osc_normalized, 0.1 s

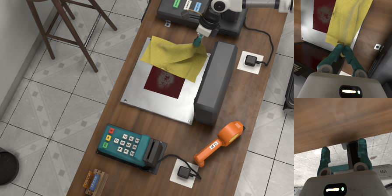R 399 46 53, 0 0 -100, 0 -100 0, 72. L 658 410 110, 29 37 -88, 1 -92 -39, 0. Camera 437 1037 1256, 26 -29 -92, -92 -36 -14

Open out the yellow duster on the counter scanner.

[0.000, 0.000, 0.000, 0.000, 0.000, 0.000, -1.00, -0.004, -0.040, -0.008, -0.014, 0.035, -0.103, 0.99]
